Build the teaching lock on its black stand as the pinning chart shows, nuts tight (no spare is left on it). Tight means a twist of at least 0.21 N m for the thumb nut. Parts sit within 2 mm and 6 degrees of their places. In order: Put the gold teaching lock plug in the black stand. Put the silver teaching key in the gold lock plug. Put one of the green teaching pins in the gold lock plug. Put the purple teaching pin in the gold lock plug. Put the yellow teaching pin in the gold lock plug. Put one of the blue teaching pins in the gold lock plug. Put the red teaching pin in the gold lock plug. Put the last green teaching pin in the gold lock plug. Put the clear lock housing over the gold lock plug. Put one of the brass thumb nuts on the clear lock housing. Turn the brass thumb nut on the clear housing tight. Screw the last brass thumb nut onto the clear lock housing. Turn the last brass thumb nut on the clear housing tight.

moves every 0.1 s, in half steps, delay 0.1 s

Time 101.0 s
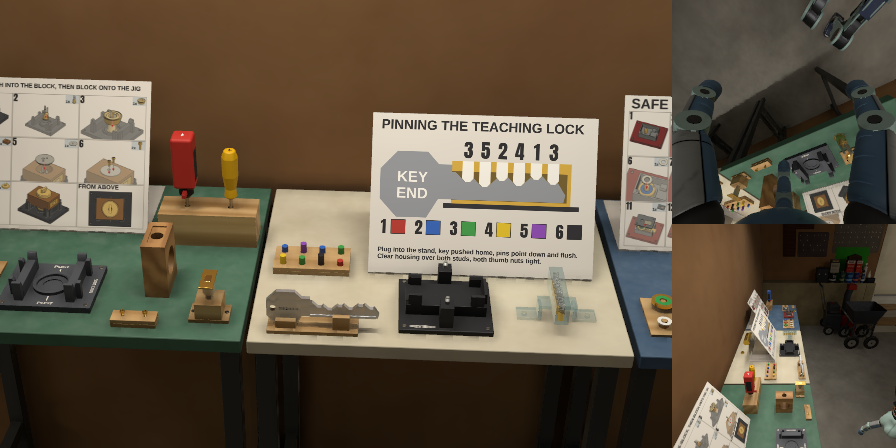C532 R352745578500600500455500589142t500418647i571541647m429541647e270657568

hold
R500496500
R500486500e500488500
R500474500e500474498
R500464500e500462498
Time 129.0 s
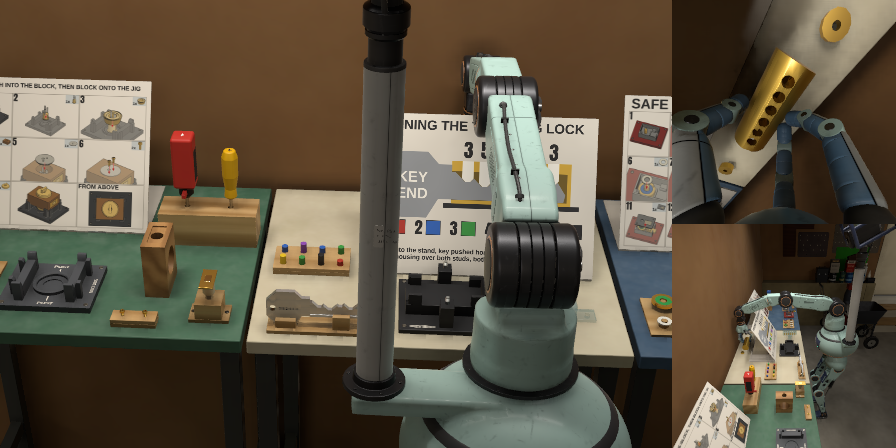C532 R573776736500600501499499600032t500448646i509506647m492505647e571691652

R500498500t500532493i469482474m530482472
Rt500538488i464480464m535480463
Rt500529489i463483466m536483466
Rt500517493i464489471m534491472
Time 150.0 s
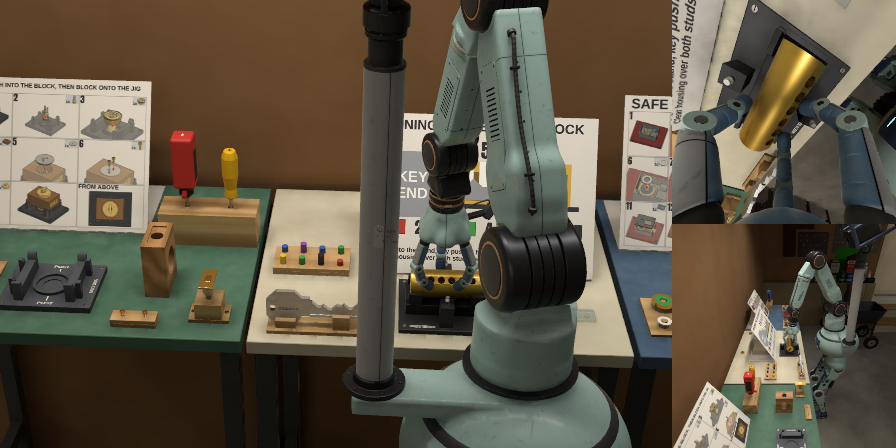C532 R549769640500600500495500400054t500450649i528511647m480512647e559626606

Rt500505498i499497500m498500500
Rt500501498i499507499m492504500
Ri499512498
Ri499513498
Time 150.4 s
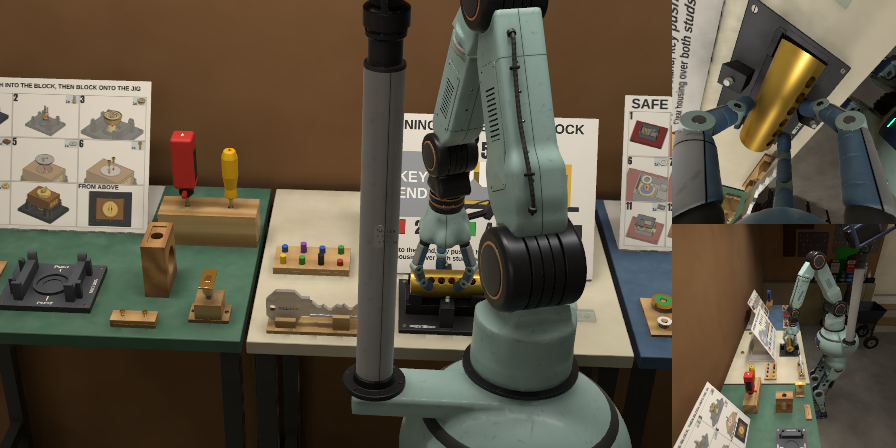C532 R549769640500600500495500400054t500453647i527513647m477514647e559626607

Ri501503500
Ri501496501
Ri501494501
hold
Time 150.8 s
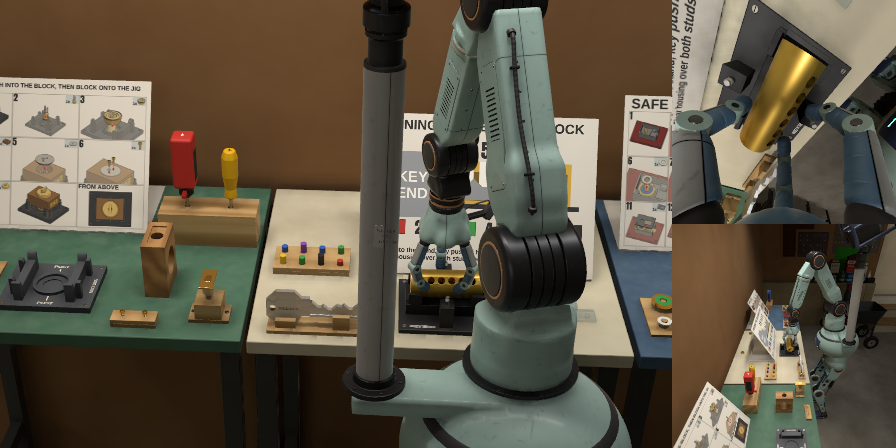C532 R549769640500600500495500400060t500451647i528519646m473516647e559626607

hold
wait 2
R502498500502500500500
R504494500506500500500
R506490500508500500500
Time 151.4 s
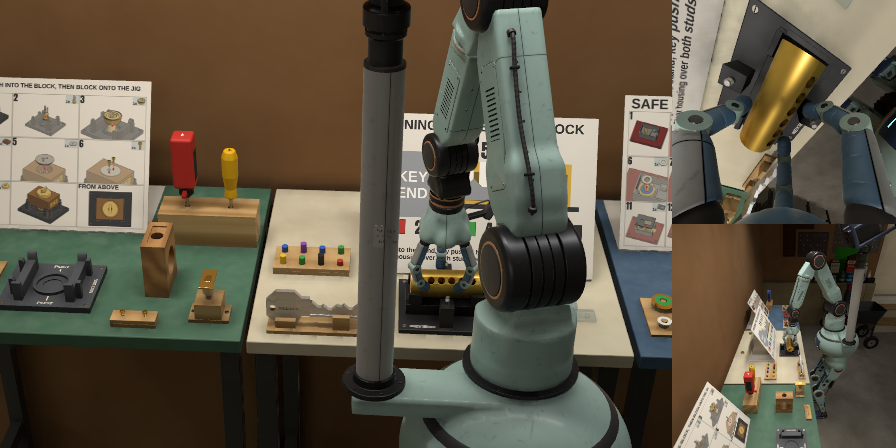C532 R549769640500600500495500400059t500451647i528516647m473516647e559626607

R506490502510498499500
R506490504512500499500
R504492504512500499500
R504494504512500499500
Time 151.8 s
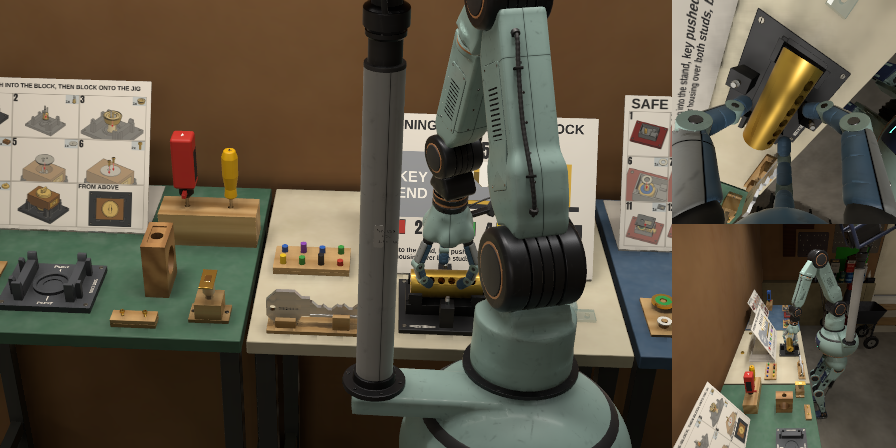C532 R550767641501600508495508400059t500451647i528516647m473516647e560624603

R502498504512500499500
R500500506510500499500
R500504506506500500500
R500506506
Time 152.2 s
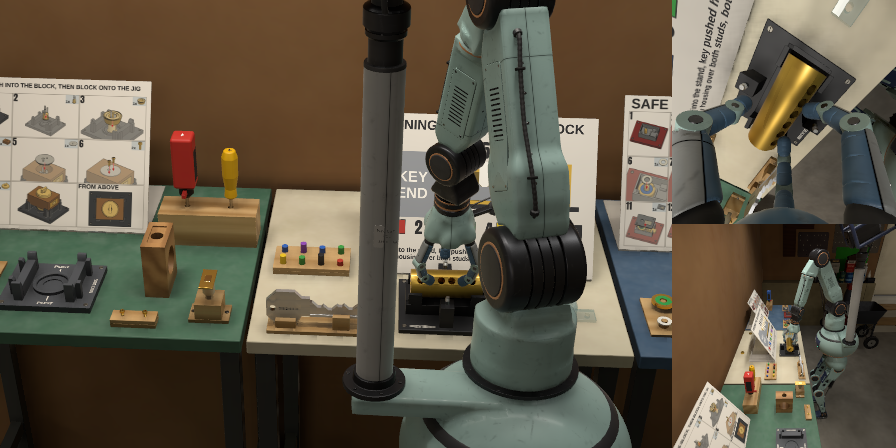C532 R551766642501599516495516401059t500451647i528516647m473516647e560623601

R500506506
R500504504
Rm498499500
Ri500499500m496498500
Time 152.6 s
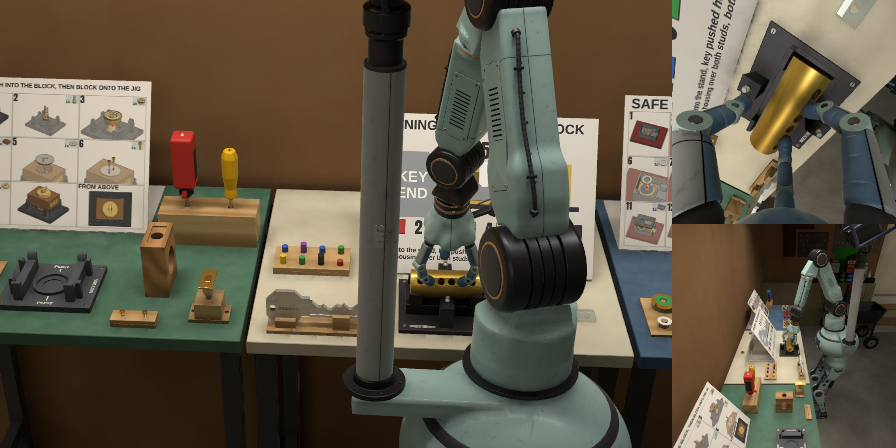C532 R551767643501599517495517402059t500451647i528516647m474517646e560624603

Rm495497501
Rm494497501
R500500504i501499501m493496502
R500498506m492496502
R500498508498500500500i502500501m492497502
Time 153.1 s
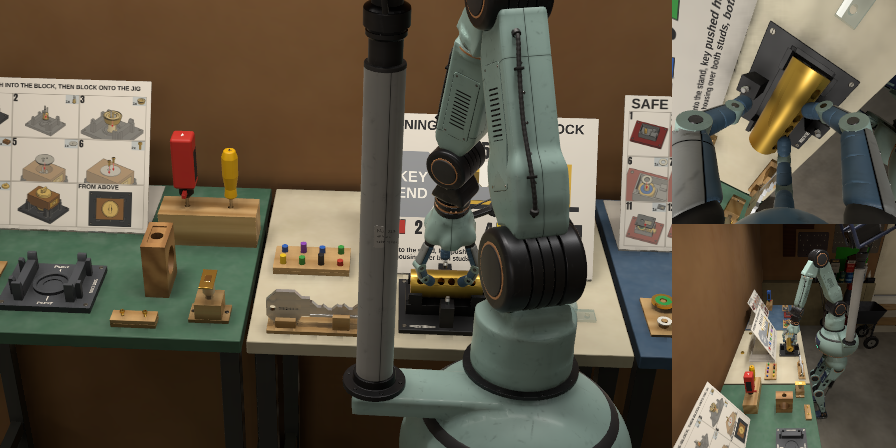C532 R551767643501599517496517402059t500451647i527515647m472516647e560624603

R499498510
R499498510498500500500
R499498510
R499500512498502500500
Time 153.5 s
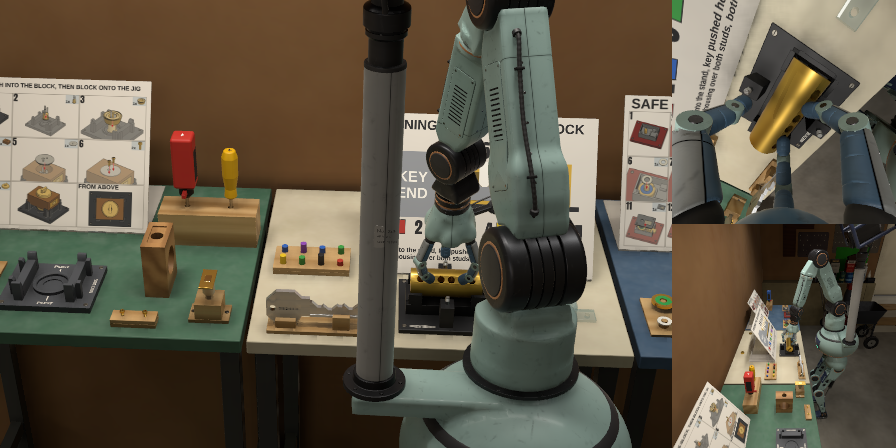C532 R551766644501599515496515401059t500451647i528516647m472515647e560624603

R499500512
R499500512498500500500i500500499m500499499
R497502514498500500500i501499499m501497498
R499502514i501498498m501495497
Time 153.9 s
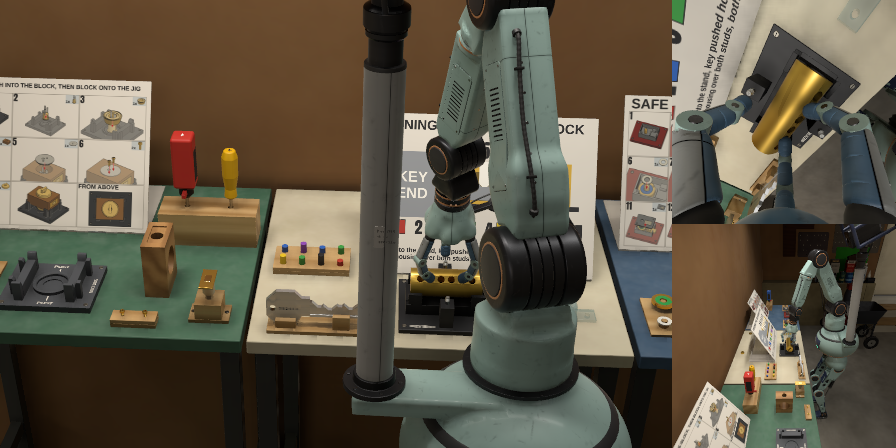C532 R551766645501599513496513401060t500451647i527518647m473518647e561624603

R499502512498502500500i501495499m499493498
R501502512i501491499m497490499
R501502514500500502500i501488500m495487500
R499504516500500502500
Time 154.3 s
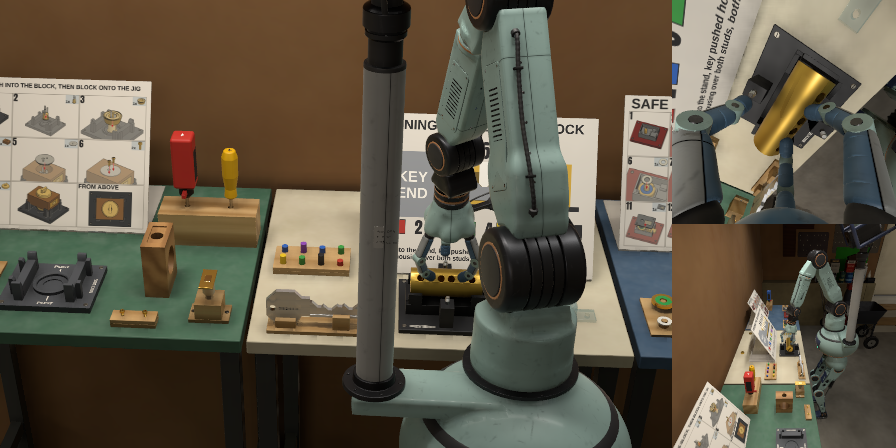C532 R551766646501599511495511401060t500451647i527518646m474518645e560625604

R499506518500500500500
R499506520i502498501m498498502
R499508520i503497502m495498503
Ri503505502m494506504
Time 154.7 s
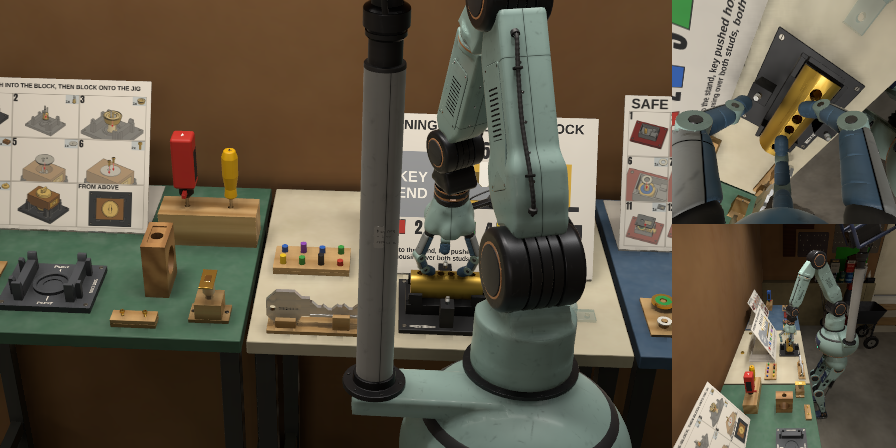C532 R551767648501599510495510401055t500451647i527513646m475513645e561626606

Ri505505502m492506504
R498504502500500500500i506506502m489507504
Ri508507502m487508503
hold
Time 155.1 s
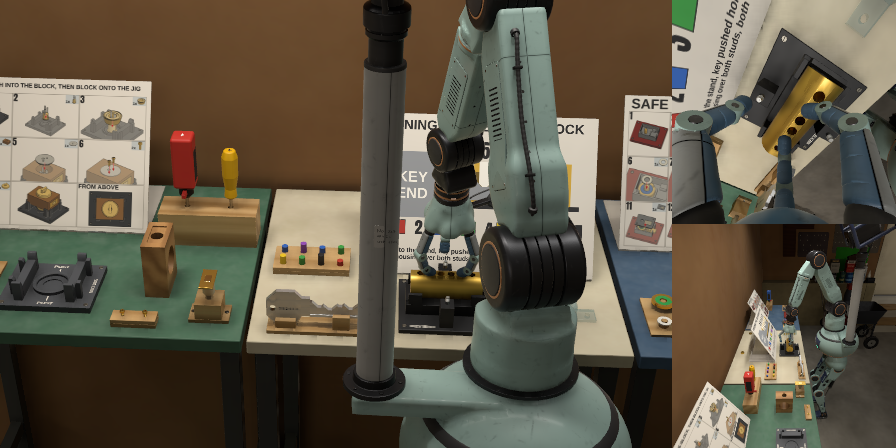C532 R551767649501599510495510401057t500451647i527516647m475516647e561626606

R500504498
R500498498498502500500
R500492496
R498484498498504500500
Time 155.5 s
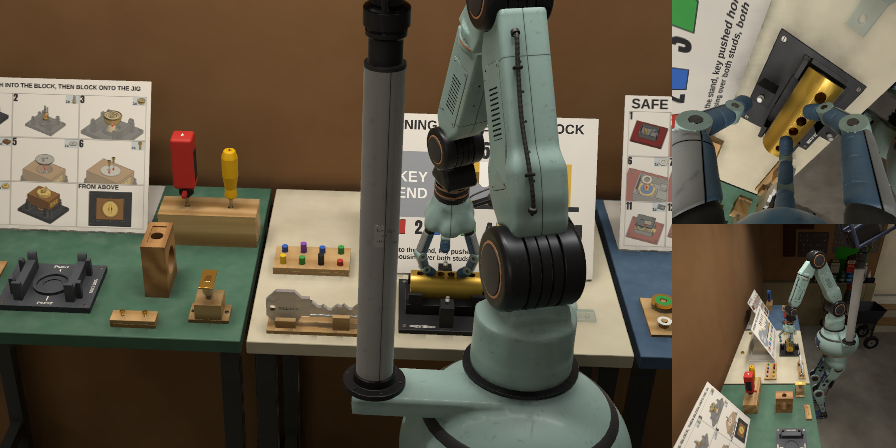C532 R551766649500600510495510401059t500451647i526519647m475518648e561626606

R498478498496504500500
R498480498496504500500i496495498m503494496
R498484500i494495498m508493496
R498490500m508495497
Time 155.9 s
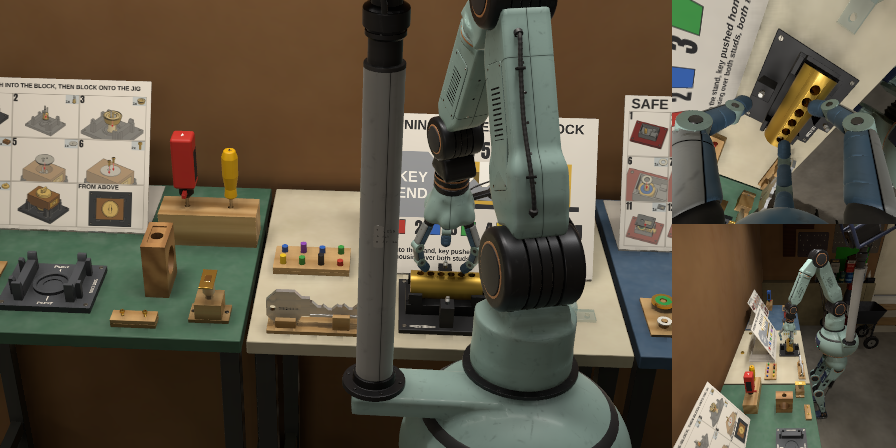C532 R551762648501600508492508401066t500451647i531519648m467518648e561624603

Rm503499500
R500500500498500500500
hold
hold
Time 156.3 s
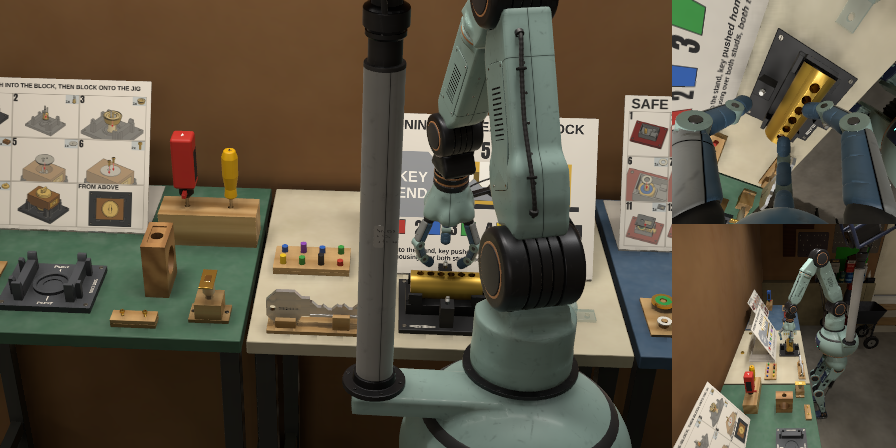C532 R551761648501600507492507401059t500451647i528516647m472516646e562623602

R496494498500508502500t500506500i499499500m501500500
R490488499498518502500t500512500
R484482497496526502500t500512500
R480480497494534502500t500512500
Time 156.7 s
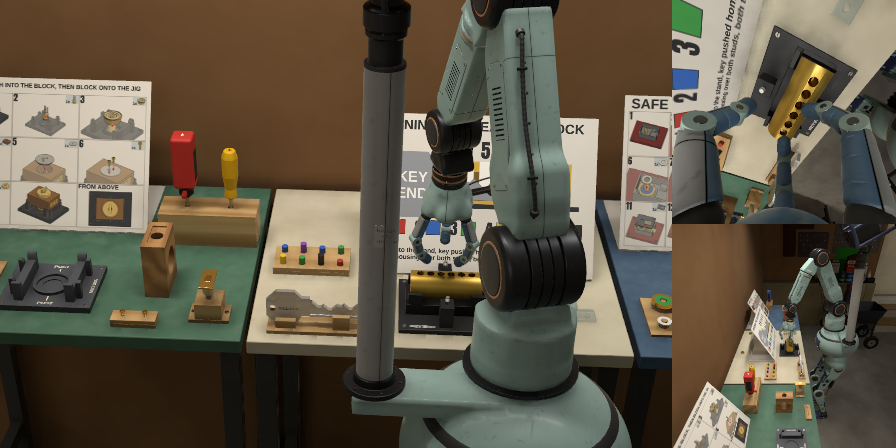C532 R549759648500600506483506402053t500459647i527516646m473516647e562623601

R478480495494538502500t500507498i490494497m510494497
R476484495496538500500t500505500i500500501m500500501
R476488493496538500500t500502500i502501500m499501500
R473492491496536502500i505503501m495503501
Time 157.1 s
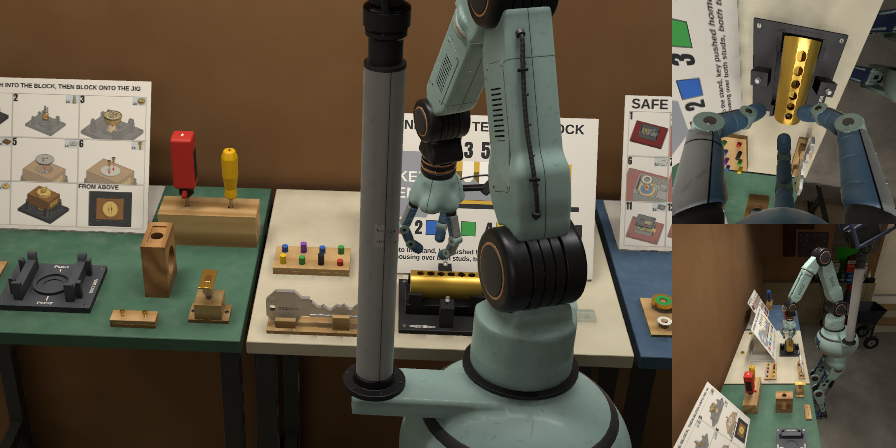C532 R544755647500600503456502410041t500468646i523513646m477513646e560622598

R473494491498538502500
R471494492500538500500
R471494492500538500500
R469496492498538502500
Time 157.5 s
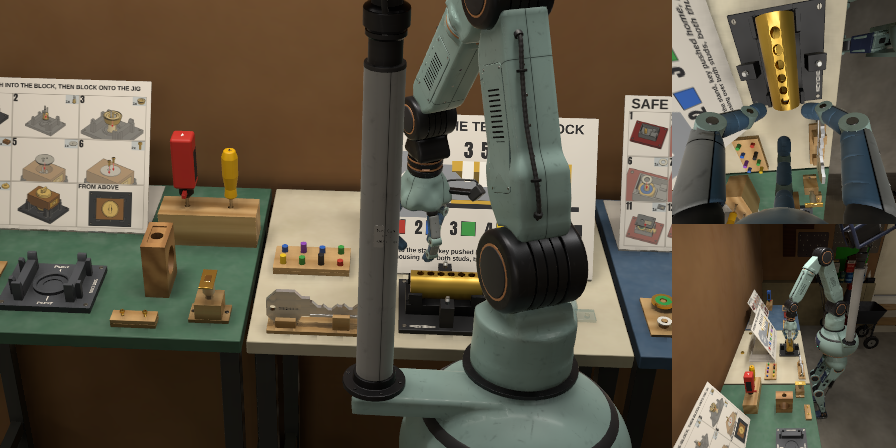C532 R538754645500600502432501426046t500469647i527515646m473516646e559621597

R469496490498538502500
R469496490500536500500
R469496490500536500500
R469496490498538502500
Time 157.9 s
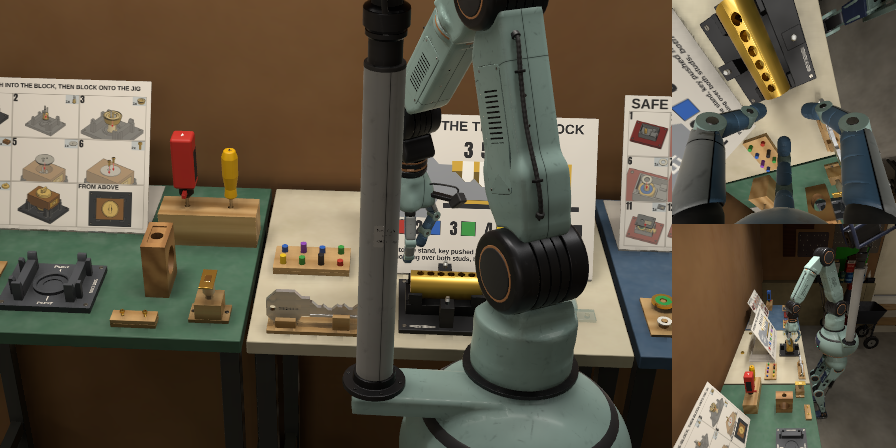C532 R532753643500600501415501448046t500469647i527515646m473516646e556621596

R467496490498538502500
R467496490500538500500
R467498490500538500500
R467498490500538500500
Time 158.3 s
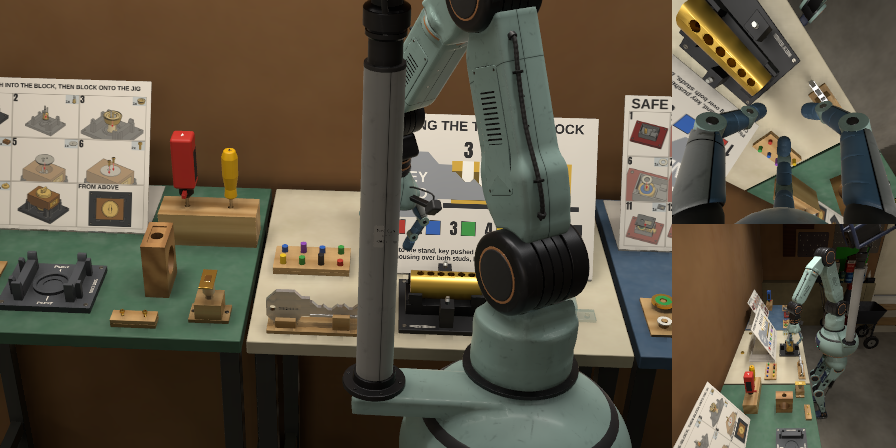C532 R525752641500600501403501475047t500469647i527515646m473516646e554621595

R469498490498538502500
R469498490498538502500
R469500492500538500500
R468500492500538500500
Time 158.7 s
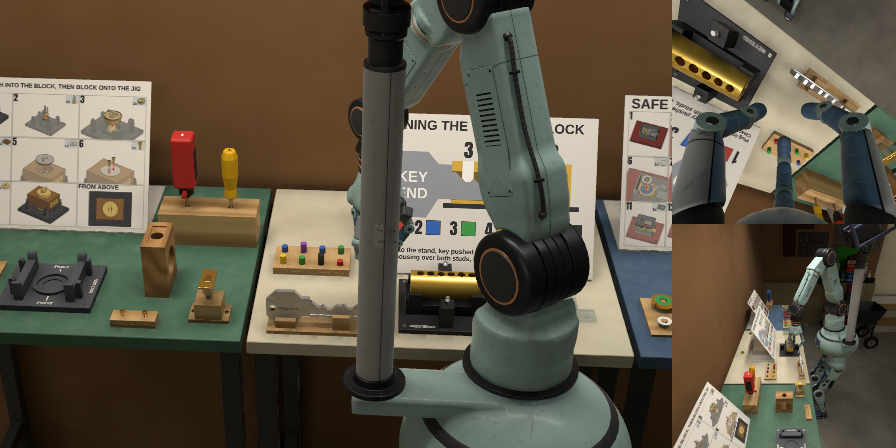C532 R518752638500600500400500503047t500469647i527515646m473516646e551622594

R468500492500538502500
R468500492500538502500
R469502492500538500500
R469502492500538500500
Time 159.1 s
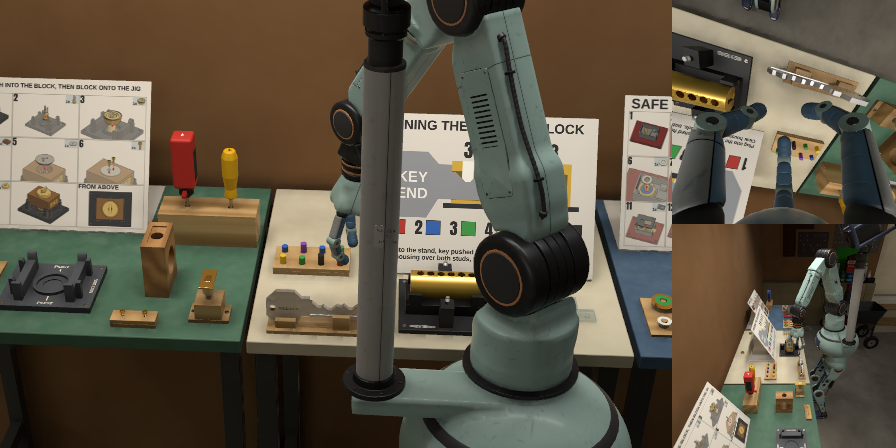C532 R511752637500600500405500532047t500469647i527515646m473516646e548622594

R469502492500538500500
R472502494500538500500
R470504494500538502500
R470506494500538502500
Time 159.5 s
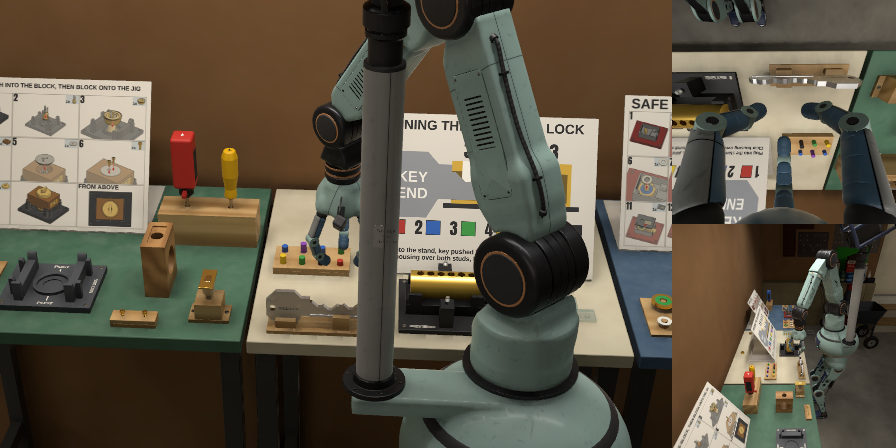C532 R504752635501600501418500558047t500469647i527515646m473516646e544623595

R470506494500538500500
R470506494500536500500
R470506494500536502500
R470506494500538502500
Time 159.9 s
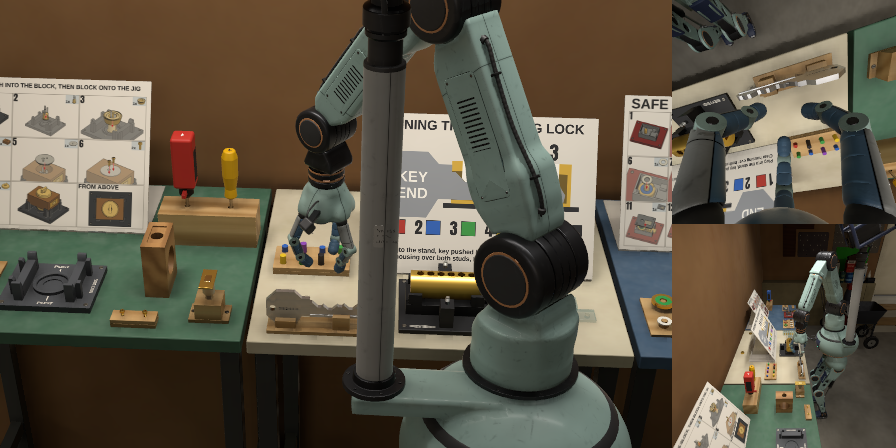C532 R498754634500600501438500578047t500469647i527515646m473516646e540625595

R470508494500538500500
R470510494500538500500
R470510494500538502500
R470510494500538502500
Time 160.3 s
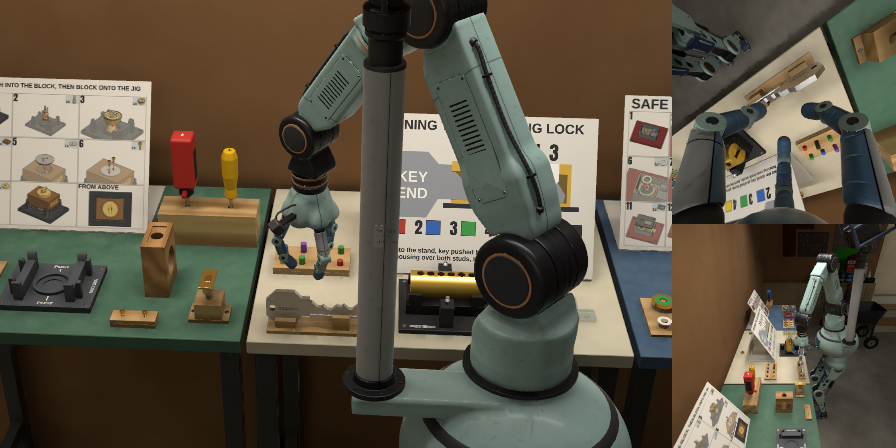C532 R491756632500600501463500593047t500469647i527515646m473516646e536627596

R470512494500538500500
R470518494500538500500
R472530496500536502500
R474540495500532502500
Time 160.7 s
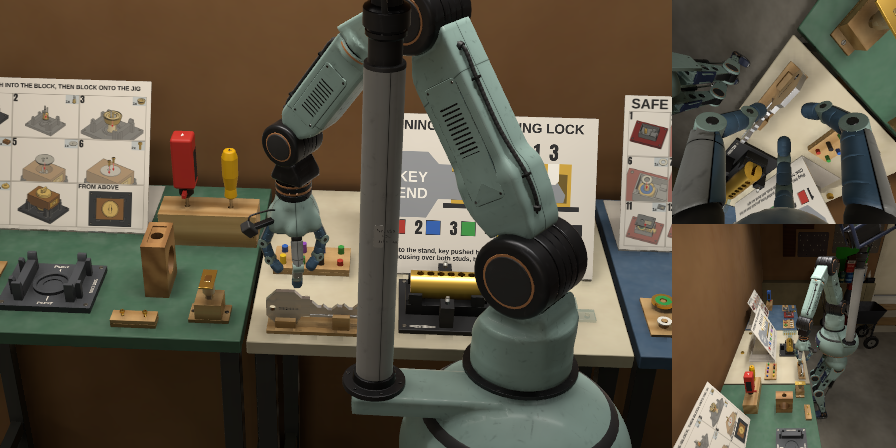C532 R484759631500600501491499600047t500469647i527515646m473516646e531630597

R484552497500520500500
R492560498500510500500
R498552500
R502538500
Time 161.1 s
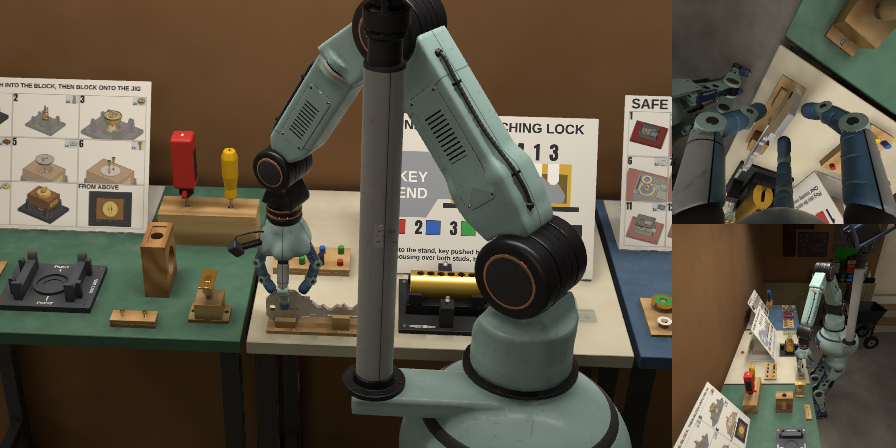C532 R481771630501600500505500600047t500469647i527515646m473516646e524636601

R502520500
hold
hold
Rt500505500i496498500m504498500
hold
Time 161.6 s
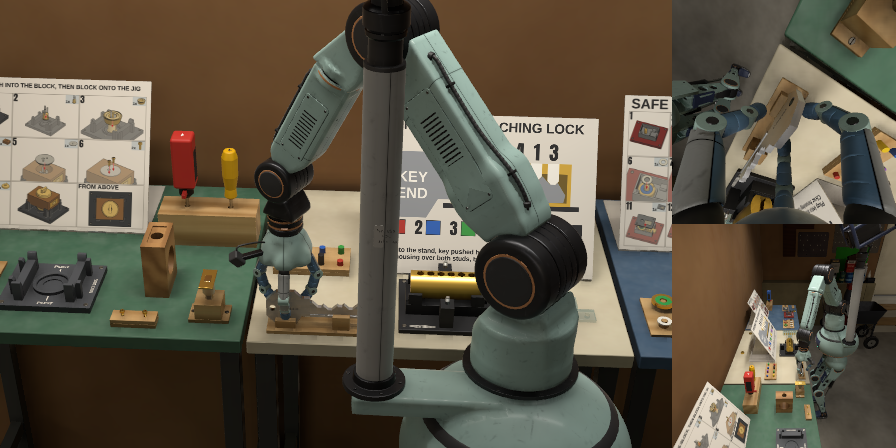C532 R481774630500600500505500600046t500469647i527515646m473516646e521639603

Rt500505500i496498500m504498500
Rt500505500i496498500m504497500
Rt500505500i496498500m504497500
Rt500505500i496498500m504497500
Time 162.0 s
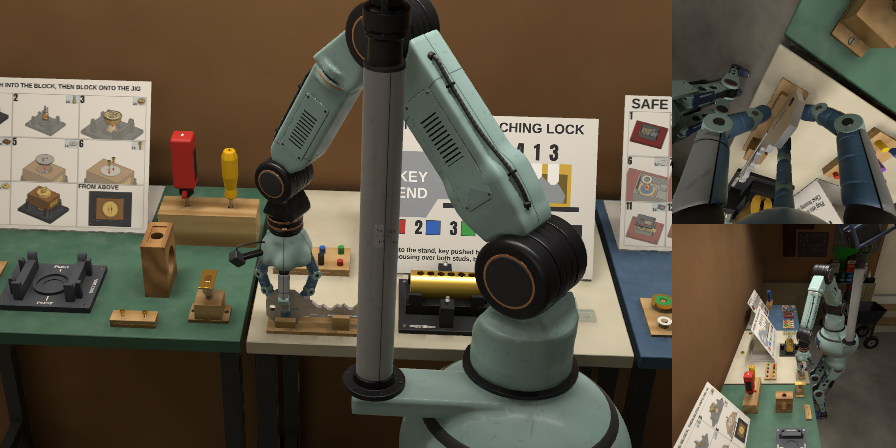C532 R481774630500600500504500600035t500476647i522513646m478513646e521639603

Rt500505500i496498500m504498500
Rt500505500i496497500m504498500
Rt500505500i496497500m504498500
Rt500505500i496497500m504497500
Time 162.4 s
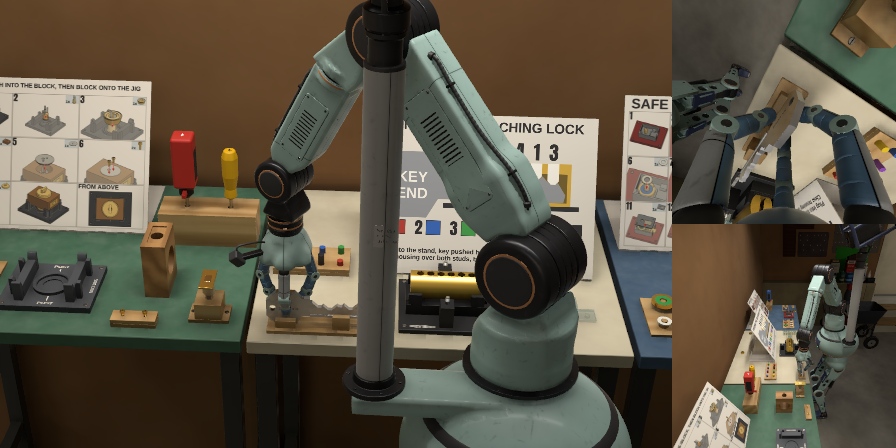C532 R481774630500600500504500600024t500482647i518510647m482510647e521639603

Rt500505500i496497500m504497500
Rt500505500i496498500m504497500
Rt500505500i495497500m505497500
Rt500500499i500500499m505497500
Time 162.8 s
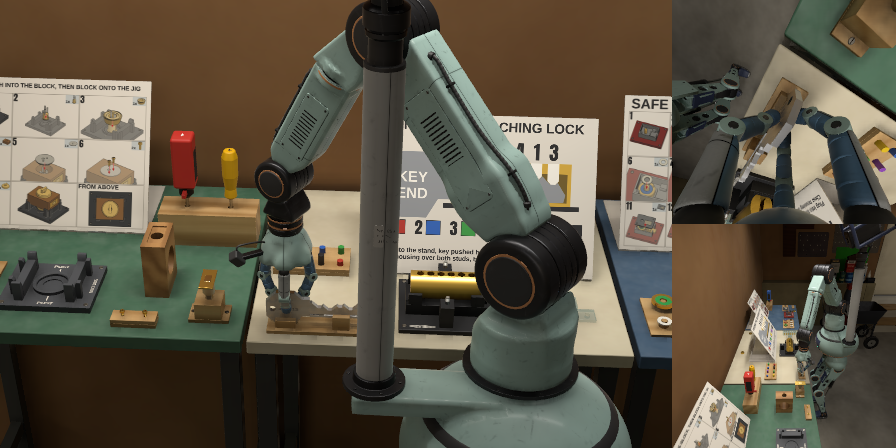C532 R481774630500600500504500600015t500487647i514508647m486508647e521639603

Rt500499499i501500499m506496499
Rm506496499
Ri501500500m506495499
Rm506495499
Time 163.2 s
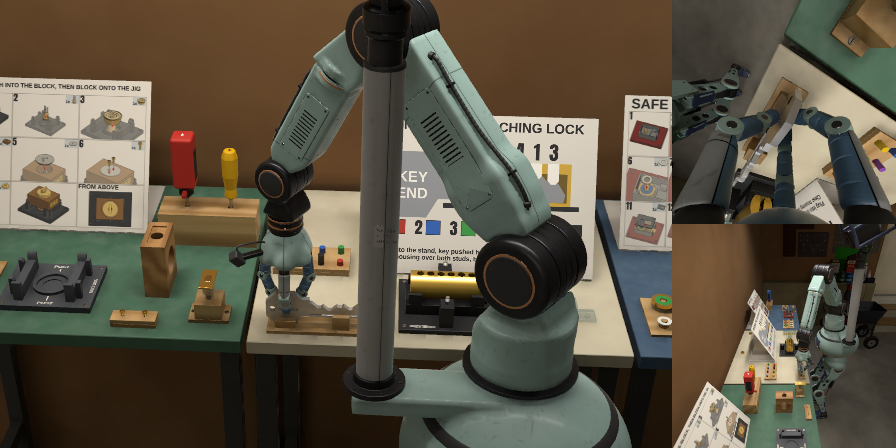C532 R481774631500600500504500600013t500485647i514508646m490507648e521639603

Rm503497498
Rt500513493i485491491m517488487
Rt500525485i471483478m530481472
Rt500532477i465479467m536476460
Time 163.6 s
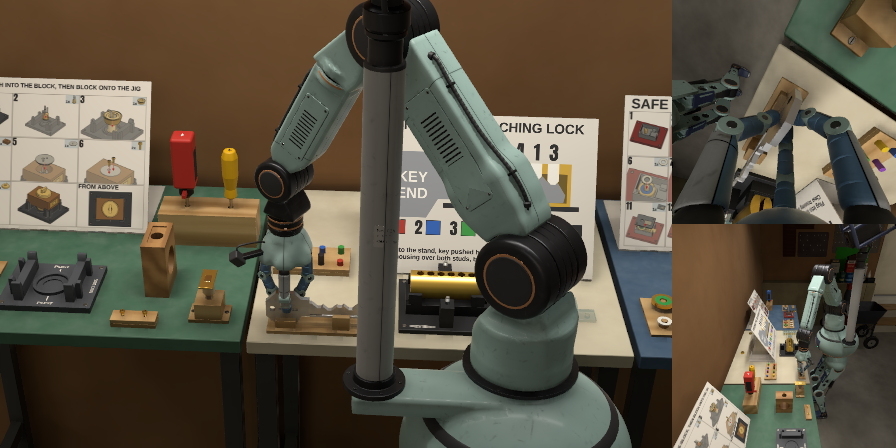C532 R482774631500600500504500600005t500487646i509506644m496506645e521639603

Ri469481470m532477465
Ri470481471m532477464
hold
Rt500530479
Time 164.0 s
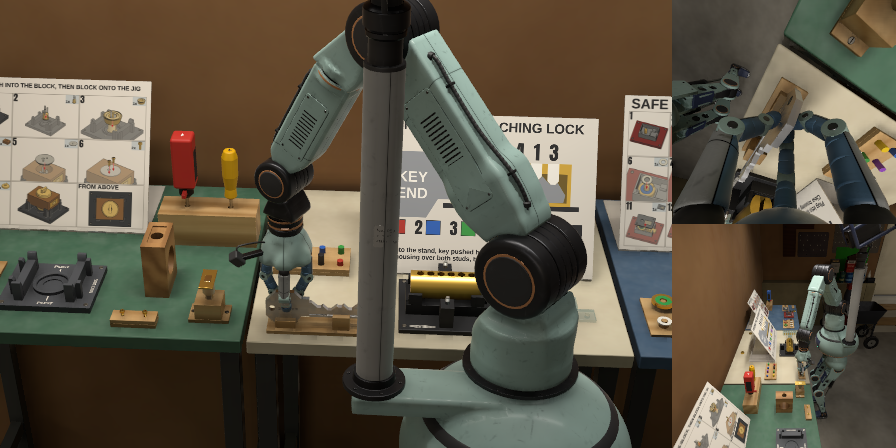C532 R481774631500600501505499600003t500488645i507506643m497506645e521639603

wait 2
R500496500
R500492500
R500488500
R500486498
R500484498
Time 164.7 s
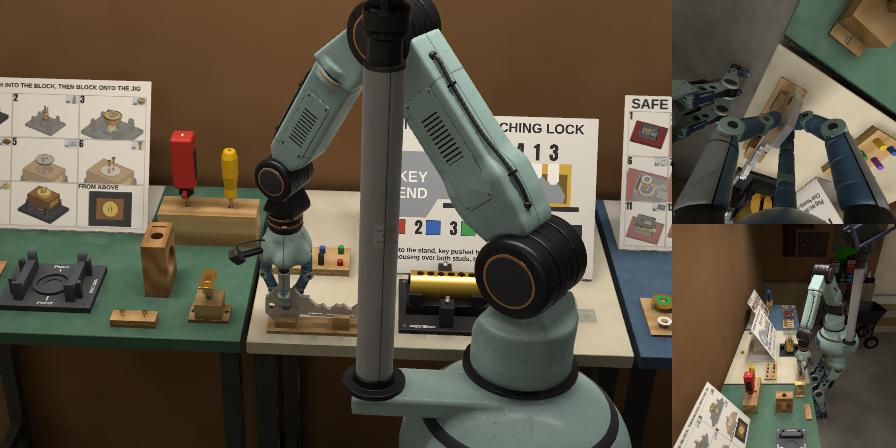C532 R481773631500600501505499600002t500488645i507506643m497506645e522639603

R500482500
R500482500
R500484500
R500488500
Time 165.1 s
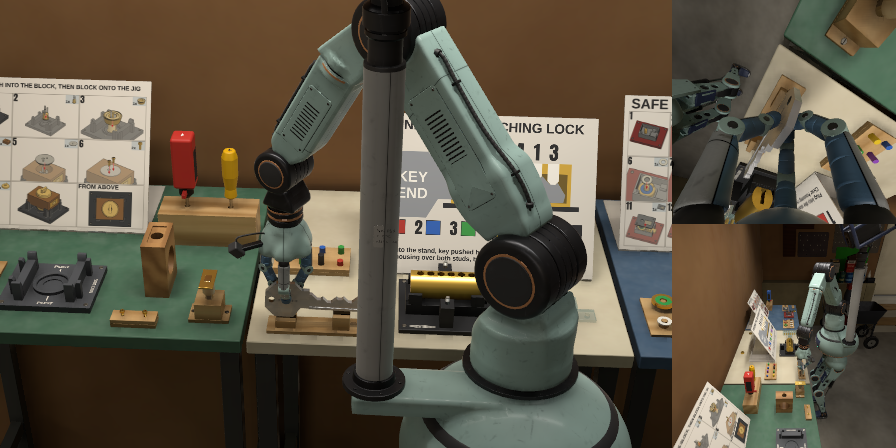C532 R481770631500600501505499600002t500488645i507506643m498506645e524637601

R500490500
hold
hold
hold
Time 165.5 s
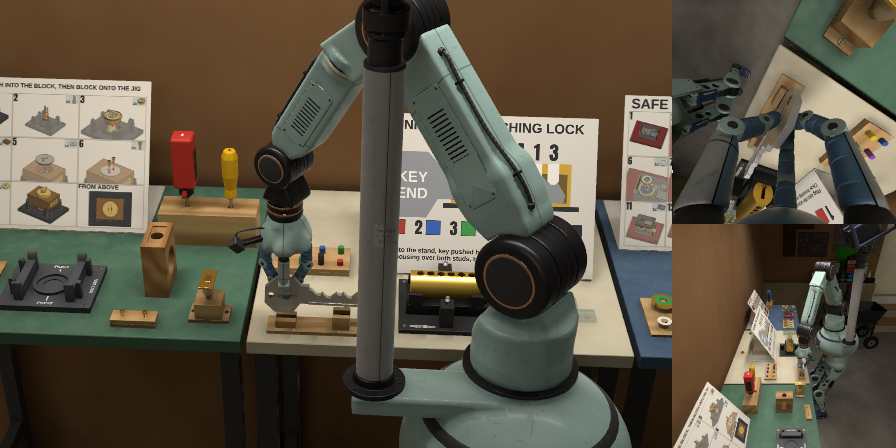C532 R481768631500600500504500600002t500488645i507506643m498506645e525635601

R500498504
R503498510500502498500
R505498514
R507498518500502498500
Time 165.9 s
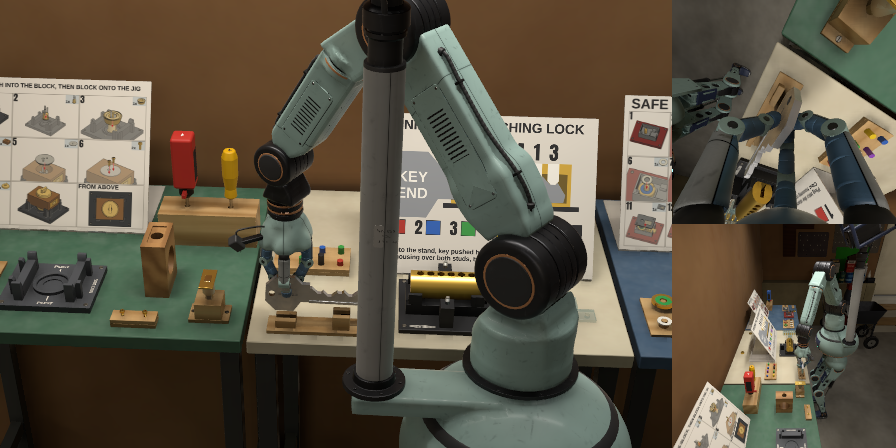C532 R482767632501600500505500600002t500488645i507506643m498506645e525636601

R511498521
R513498525500502496500
R514500529
R512502527500502496500
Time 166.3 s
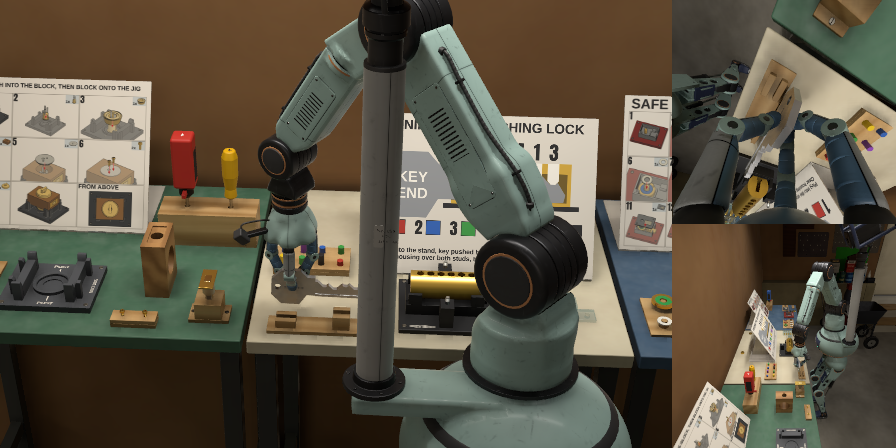C532 R484767637502600500507500600002t500488645i507506643m498506645e526636603

R514504527500504496500
R514504527500504496500
R517506525
R519508523500502496500
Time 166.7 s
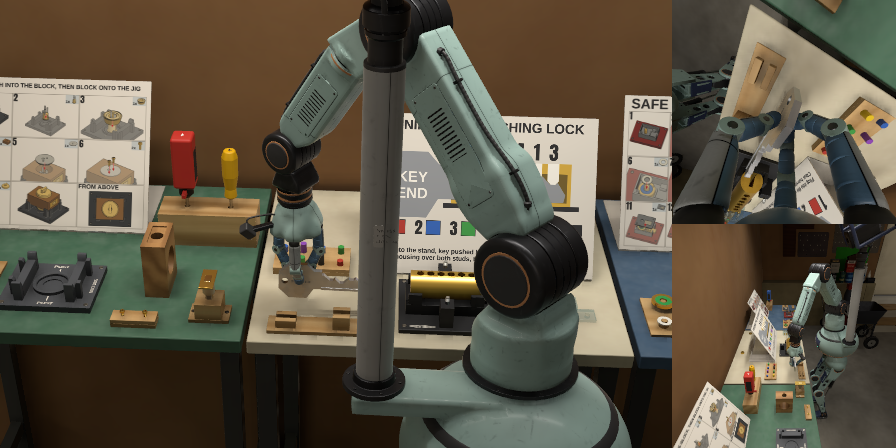C532 R487768643505600499509500600002t500488645i507506643m498506644e526638607

R521510519
R521512515
R521512511
R516510507502500498500
